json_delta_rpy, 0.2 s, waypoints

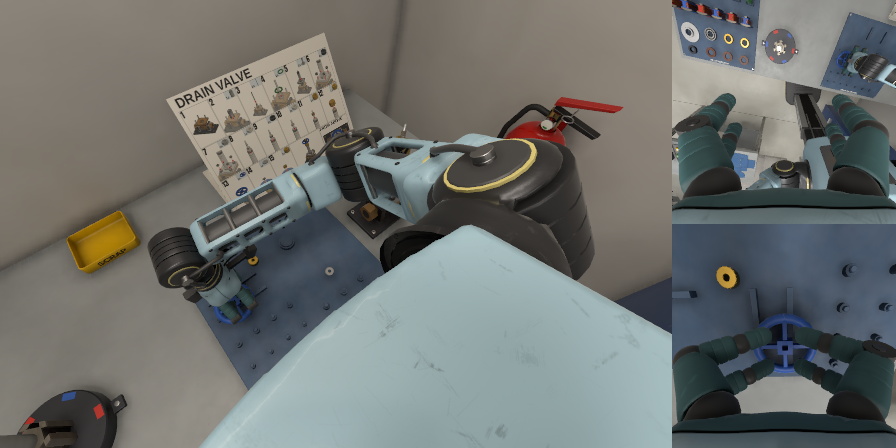R 392 -105 42, -3 -15 -99, -97 23 -1, 19, tips 19 -18 109, 19 17 109, -19 18 109, -19 -18 109. L 394 241 580, 0 0 -100, 0 -100 0, 100, tips 19 58 131, 19 -58 131, -19 -58 131, -19 58 131. Base. Head -52 58. Camera 96 -54 668, 32 -42 -85, -79 -61 0

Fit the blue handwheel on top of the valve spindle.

{"right": {"position": {"x": -2.2, "y": -1.9, "z": -16.5}, "rotation": {"roll": 0.4, "pitch": 0.4, "yaw": 2.0}, "grip": 0.18, "thumb": {"thumb_x": 0.0, "thumb_y": -0.2, "thumb_z": 0.1}, "index": {"index_x": 0.0, "index_y": 0.3, "index_z": 0.1}, "middle": {"middle_x": 0.0, "middle_y": 0.5, "middle_z": 0.2}, "ring": {"ring_x": 0.0, "ring_y": -0.5, "ring_z": 0.2}}, "left": {"position": {"x": 0.0, "y": 0.2, "z": 0.0}, "thumb": {"thumb_x": 0.0, "thumb_y": 0.2, "thumb_z": -0.1}, "index": {"index_x": 0.0, "index_y": 0.4, "index_z": -0.1}, "middle": {"middle_x": 0.0, "middle_y": 0.4, "middle_z": -0.1}, "ring": {"ring_x": 0.0, "ring_y": -0.4, "ring_z": -0.1}}, "base": {"forward": -0.1, "left": 0.0, "turn_left": 0.0}}
